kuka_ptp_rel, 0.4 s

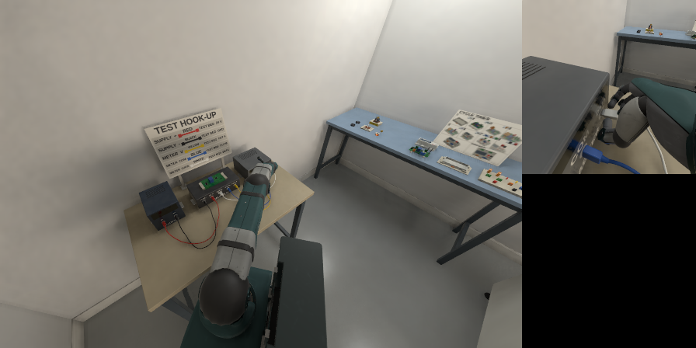R joints 90 83 41 8 55, 102 -820 41, 49 -34 -80, -65 -76 -7, 12, tips 14 29 105, 19 67 108, 6 45 65. Torso joints 742. Base. Head -78 43. Camera -43 91 850, 15 -72 -68, -98 -20 0

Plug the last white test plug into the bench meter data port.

PTP_REL {A1 0.52, A2 -1.06, A3 2.46, A4 -1.54, A5 -0.67}
GRIP(15.8)
SET_thumb({thumb_x 0.7, thumb_y -1.0, thumb_z 0.8})
SET_index({index_x -1.3, index_y -1.0, index_z -0.5})
SET_middle({middle_x 0.0, middle_y -0.9, middle_z 6.1})
